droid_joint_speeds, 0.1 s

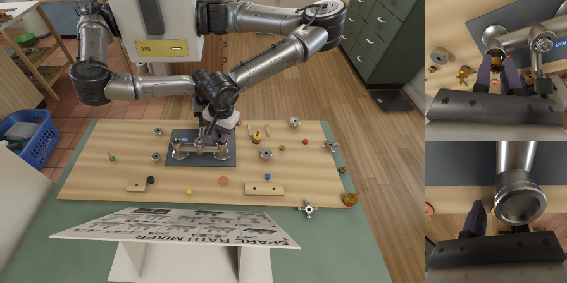R joints 87 -12 -105 100 -96 77 -76, 303 178 884, 1 0 -100, 17 -99 0, 36. L joints 107 51 -114 118 95 -76 33, 457 239 975, 0 0 -100, -50 -86 0, 19. Torso joints 303. Base. Camera 889 252 1485, -62 -6 -78, -4 100 -5

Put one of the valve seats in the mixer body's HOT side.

[0.03, 0.01, 0.03, 0.04, 0.02, 0.02, 0.02, 0.62, -0.04, -0.01, -0.01, -0.05, -0.03, 0.03, -0.03, 0.85, 0.000, 0.000, 0.000, 0.00]
